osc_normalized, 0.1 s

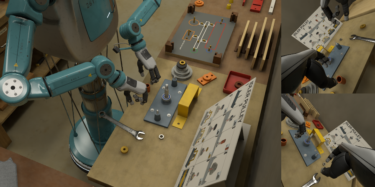R 383 -232 1016, 0 0 -100, 94 34 0, 11, tips 15 28 124, 15 65 125, 6 43 74. L 346 -44 958, 0 0 -100, -94 34 0, 48, tips 15 -16 124, 24 -78 125, 7 -78 126. Base. Camera 730 -896 1899, -30 60 -74, 91 40 -4

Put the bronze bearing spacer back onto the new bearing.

[0.000, 0.000, 0.000, 0.000, 0.000, 0.000, 0.76, 0.000, 0.000, 0.000, 0.000, 0.000, 0.000, 0.000, 0.000, 0.000, -0.014, 0.002, -0.015, 0.000, 0.000, 0.000, -0.01, 0.000, 0.000, 0.000, 0.000, 0.000, 0.000, 0.000, 0.000, 0.000, 0.000, 0.000, 0.000]
